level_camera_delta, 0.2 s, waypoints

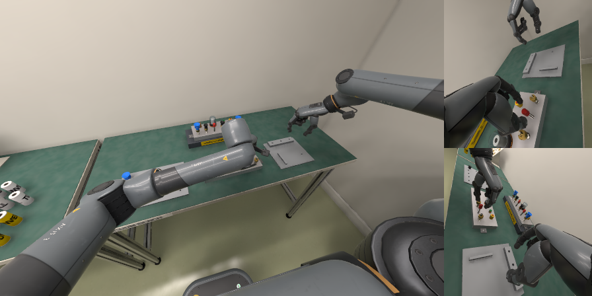R 327 396 504, -4 100 2, -88 -4 48, 29, tips 17 15 123, 26 77 125, 6 44 75, -13 40 67. L 104 448 406, 2 100 3, -44 3 -90, 15, tips 16 -25 123, 25 -68 124, 6 -44 70, -13 -40 63. Base. Head -14 45. Camera 536, 0 71 71, 100 0 0

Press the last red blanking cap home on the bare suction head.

R500500500500500500501t500500500i500500500m500500499r500500500 L500498500500500500501t500501500i500500500m500501504r500499503 B500500500
